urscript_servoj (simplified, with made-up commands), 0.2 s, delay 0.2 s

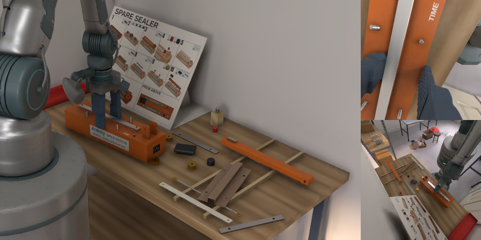R joints -33 40 123 1 17 -71, 399 243 72, -1 0 -100, -97 -23 0, 50. Torso joints 255. Base. Camera -418 -1043 895, 58 67 -47, 77 -64 4
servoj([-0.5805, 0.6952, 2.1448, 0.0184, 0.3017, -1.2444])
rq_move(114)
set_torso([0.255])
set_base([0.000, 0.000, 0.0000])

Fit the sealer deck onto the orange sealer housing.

servoj([-0.6217, 0.7014, 2.1339, 0.0088, 0.3062, -1.1748])
rq_move(140)
set_base([0.000, 0.000, 0.0002])
